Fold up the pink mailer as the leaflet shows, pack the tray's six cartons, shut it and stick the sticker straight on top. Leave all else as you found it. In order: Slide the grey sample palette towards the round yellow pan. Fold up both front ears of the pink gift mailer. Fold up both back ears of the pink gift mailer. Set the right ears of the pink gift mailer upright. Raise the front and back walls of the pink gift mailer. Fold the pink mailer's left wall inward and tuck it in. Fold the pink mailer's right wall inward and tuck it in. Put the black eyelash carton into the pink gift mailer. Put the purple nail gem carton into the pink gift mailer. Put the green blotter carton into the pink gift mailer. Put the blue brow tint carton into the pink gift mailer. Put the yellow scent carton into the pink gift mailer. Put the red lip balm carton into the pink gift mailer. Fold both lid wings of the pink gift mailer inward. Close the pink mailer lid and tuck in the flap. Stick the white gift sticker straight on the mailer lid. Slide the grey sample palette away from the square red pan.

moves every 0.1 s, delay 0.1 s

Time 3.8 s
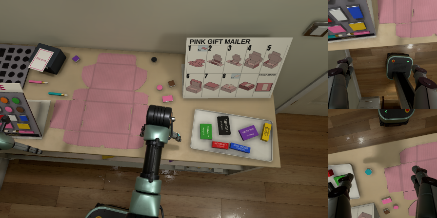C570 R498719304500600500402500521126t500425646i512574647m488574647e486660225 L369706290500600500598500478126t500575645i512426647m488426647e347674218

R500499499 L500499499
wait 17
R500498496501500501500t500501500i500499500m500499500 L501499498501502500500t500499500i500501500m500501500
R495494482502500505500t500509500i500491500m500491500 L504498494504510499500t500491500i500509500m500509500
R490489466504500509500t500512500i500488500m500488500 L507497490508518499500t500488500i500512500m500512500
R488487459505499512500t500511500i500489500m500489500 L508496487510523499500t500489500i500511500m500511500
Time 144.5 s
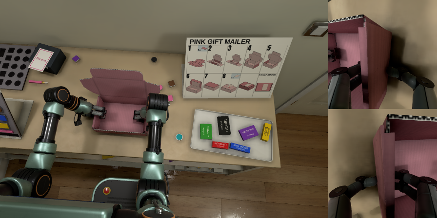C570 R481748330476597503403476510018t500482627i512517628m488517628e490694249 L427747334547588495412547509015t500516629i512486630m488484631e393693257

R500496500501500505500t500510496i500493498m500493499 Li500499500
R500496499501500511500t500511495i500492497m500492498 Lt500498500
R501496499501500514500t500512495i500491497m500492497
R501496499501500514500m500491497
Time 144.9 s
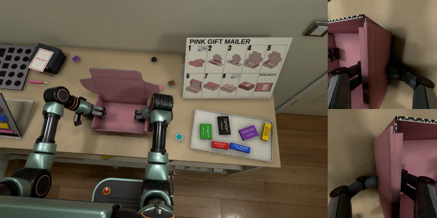C570 R482747330467594503406467509014t500484627i512515629m488515629e494695248 L427747334547588495412547509015t500517629i512485630m488484631e393693257

R499497499501500510500t500511495i500491496
Rt500510496m500493497 Lt500497500
R497498500i500492497
Ri500492496m500492496 Lt500496499
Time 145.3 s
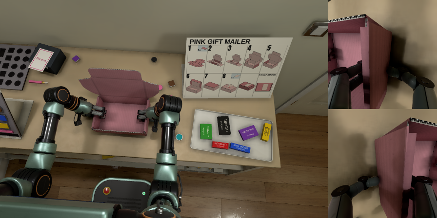C570 R482747330458590504410457509009t500486627i512513629m488513629e501695248 L427747334547588495412547509016t500517629i512485630m488484631e392693257

Lt500496499
hold
Ri500493496m500493496 Lt500501499i500497500m500497500
R498498499500501499500t500507497i500495497m500496497 Lt500511501i500488500m500488500
R498498499500501497500t500505499i500497498m500497498 L503498500t500515502i500488500
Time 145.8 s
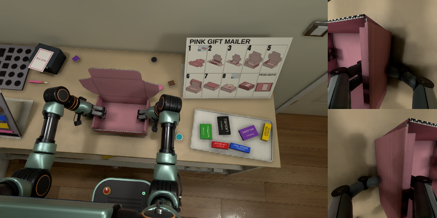C570 R482746330458591504410458509009t500486628i512512630m488513630e501695248 L427747334547588495412547509018t500517629i512483630m488482631e392693257

R499499499500500495500t500503499i500498498m500498498 Lt500515502
R500499500500500495500t500502500i500498499m500499499 L500498501500501500500t500507501
R500498500500500495500t500501500i500499500 L499498501t500504500
R501497499500500495500 L499498501
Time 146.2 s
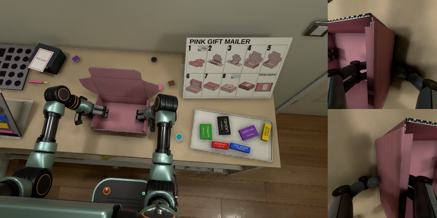C570 R482746330464593504407464510009t500487628i512513630m488513629e498695248 L428746335547588494412547509042t500531631i512473630m488472631e393693258

R500498499t500502500i500497499m500497499 L499490500500500499500t500501499
R499499499500500499500 L498480500500500497500t500500499
R500499499i500498499m500498500 L498472500500500496500t500498499
L498467499500500495500t500497500
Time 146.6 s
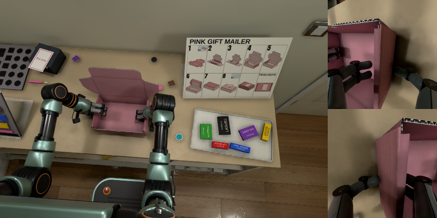C570 R482746330468595504406468510009t500487629i512513630m488513630e496695248 L428741335549587494414550509043t500532630i512472630m488472631e392693259

L499463499499500493500
L499461499498499492500
R498499500 L497464500494494493500
R495499500 L495471500489487494500
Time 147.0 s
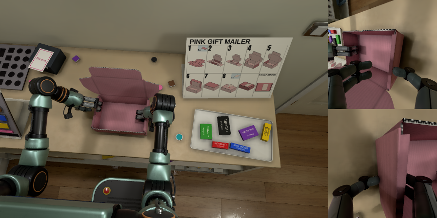C570 R482746330468595504406468510009t500487629i512513630m488513630e496695248 L427725335558582494419558506040t500529630i512472630m488472631e389693260

R493499500500500501500t500501499 L493480500485482495500
R492499500 L493486499483479497500
R492498500500500501500 L493489499481477498500
R492498500500500501500 L494489499480477498500
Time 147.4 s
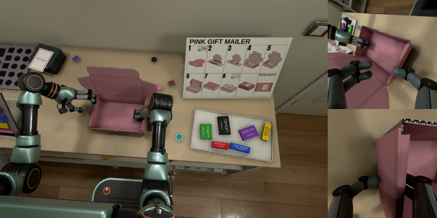C570 R479746331467594504406467510009t500486629i512513630m488513630e494695248 L425717335564577493425559470040t500529630i512472630m488472631e383693263

R493498500500500502500 L494489499481477498500
R493499500 L494489498481477498500
R492499500501500501500 L494489498481477498500
R492498500501500501500 L494489498481477498500
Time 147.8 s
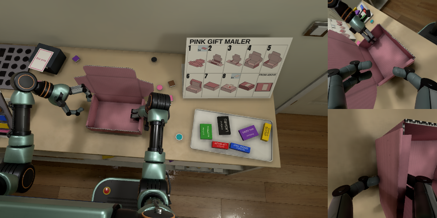C570 R476746331465594504407465510009t500486629i512513630m488513630e492694249 L422712334568573494443547432040t500529630i512472630m488472631e378693263

R492498499 L495490498481477498500
R492498499500500501500 L495490498481477498500
R492498500500500502500 L495489498481477498500
R493498500 L495490498482478498500
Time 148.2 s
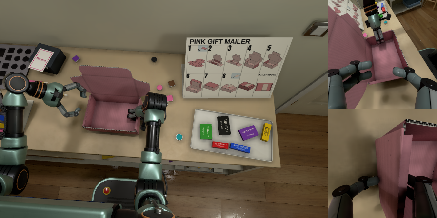C570 R472746331464593504407464510010t500486629i512513630m488513630e489694249 L420708334571570498473524407040t500529630i512472630m488472631e373693261

R496499500 L497493499488486498500
hold
L500498499499499500500
hold
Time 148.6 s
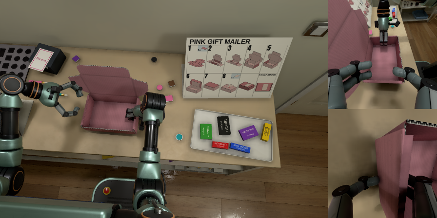C570 R471745331463593504408463510010t500486629i512513630m488513630e488694249 L419706334573568500489511401040t500529630i512472630m488472631e370693260

hold
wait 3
R501499498
hold
hold
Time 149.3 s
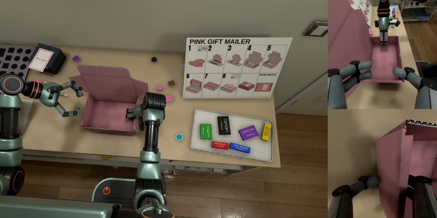C570 R471745331463593504408463510010t500486629i512513630m488513630e488694249 L419705334573569500490511401040t500529630i512472630m488472631e370693260

Rt500502500i500498500m500497498
hold
L508506498501500501500t500506502i500492505m500493505
L525518497501500503500t500510509i500484516m500484516
L535528495501500504500t500520515i500483514m500484514
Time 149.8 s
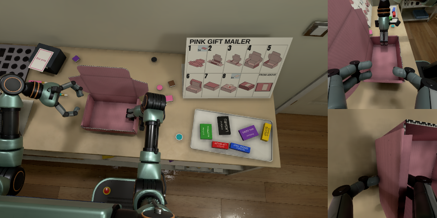C570 R471745331463593504408463510010t500486629i512513631m488513630e488694249 L420706334572569500490511401042t500530630i512471631m488471632e372693260

L531532495501499505500
L518532496501499505500t500511507i500493503m500493503
L507531497501499504500
L501530499501499503500
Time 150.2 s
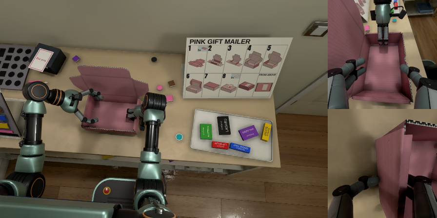C570 R472746331463593504408463510010t500486629i512513631m488513630e488694249 L432720332568573501489511401079t500549646i512453646m488454646e388695255

L500531499501500503500m500499500
L501530499501500503500
L501527499
L500523498500499502500
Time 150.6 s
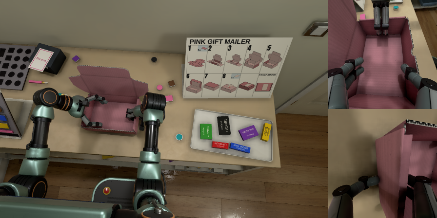C570 R471745331463593504408463510010t500486630i512513631m488513630e488694249 L433734332565576502489512401083t500550646i512450646m488451647e389695252

L499519499
L499516499
L499514499
L500510499
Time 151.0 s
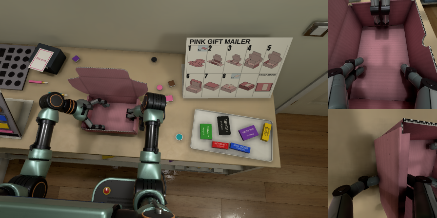C570 R471745331463593504408463510010t500486630i512513631m488513630e488694249 L433743332563577502490512401083t500550646i512450646m488451647e389695252

L500506499
L499504499501500500500
hold
hold
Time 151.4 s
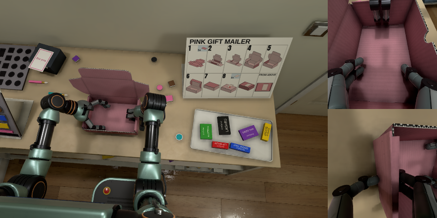C570 R471746331463593504408463510010t500486630i512512631m488513630e488694249 L433745332564577502490511401083t500551645i512450646m488451647e388695253

R499497500501500505500
R499496500501500510500i500498499m500498499
R500496499501500511500
R499495499501500511500t500504498i500499499
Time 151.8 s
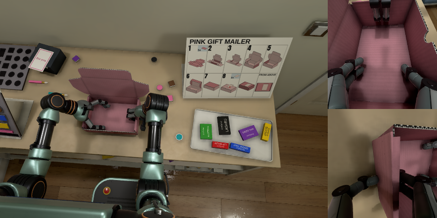C570 R471745331457590505410457509011t500484631i512512631m488513630e491694249 L433745332564577502490511401083t500551645i512450646m488451647e388695253

R499495499501500512500
R498495500501500512500
R498495500501500512500
R497495499501500511500
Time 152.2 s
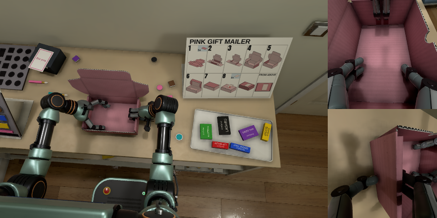C570 R471744331443582506419443508013t500483631i512513632m488514632e498695248 L433745332564577501490510401083t500551645i512450646m488451647e388695253

R497496499501500507500 L500504498
hold
hold
Lt500499501
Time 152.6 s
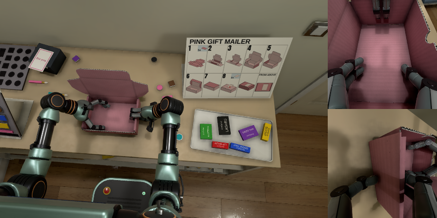C570 R471743331435576506424435507015t500483630i512514633m488515632e502695248 L433744332564577501489511401084t500551645i512450646m488451647e388695253

R495498500 L498505498 B500499500
R492498500 L495505499 B500496500
R490497500 L493505499 B500493500
R488497500 L491505499 B500490500
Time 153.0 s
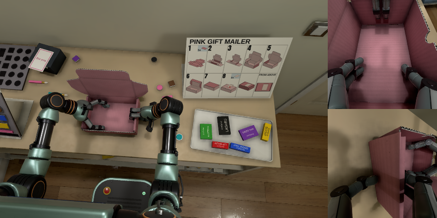C570 R470743331435576506424435507015t500483630i512514632m488515632e502695248 L432744332564577501489510401084t500551645i512450646m488451647e388695253

R487497500 L490505499 B500488500
R485497500 L488505499t500498500 B500486500
R484498501 L487505499 B500486500
R484498501 L487505499t500497501 B500486500
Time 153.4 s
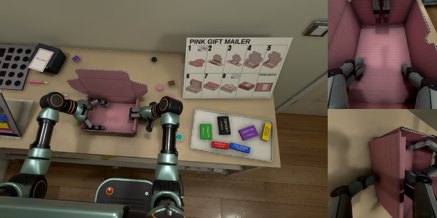C570 R470743331435576506424435507015t500483630i512514633m488515632e503695248 L432744332564577501489510401084t500552645i512450646m488451647e389695253

R484497501 L487504499t500497501 B500485500
R485497500 L487504499 B500486500
R487497500 L490505499 B500489500
R489497500 L492505499t500497501 B500491500
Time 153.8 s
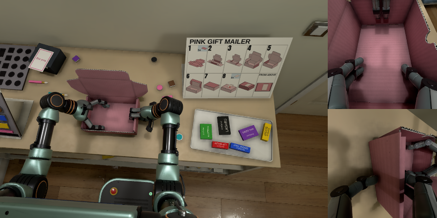C570 R470743331435576506424435507015t500483630i512514633m488515632e504694248 L432744332564577501489510401084t500551645i512450646m488450647e390695253

R491497501 L494505499 B500493500
L497505499t500496501 B500496500
R497498500
hold
